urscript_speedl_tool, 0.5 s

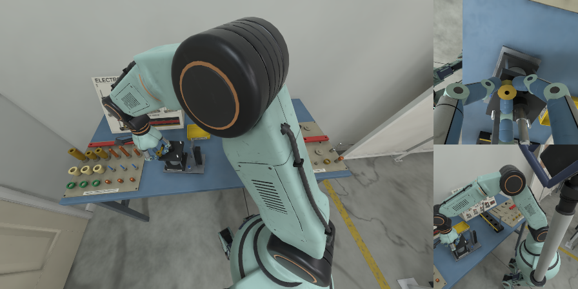R -241 503 316, 3 100 1, 21 -1 98, 19, tips 0 -15 146, 15 10 146, -16 11 146. Base. Head -24 54. Camera 1520, 0 81 58, 100 0 0

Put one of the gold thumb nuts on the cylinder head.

speedl(in_tool([0.000, 0.001, 0.008, 0.00, 0.00, 0.00]), a=5)
rq_move(249)
set_thumb([0.000, 0.000, 0.000])
set_index([0.000, 0.000, 0.000])
set_middle([0.000, 0.000, 0.000])
set_base([0.000, 0.000, 0.000])
set_head([0.00, 0.00])
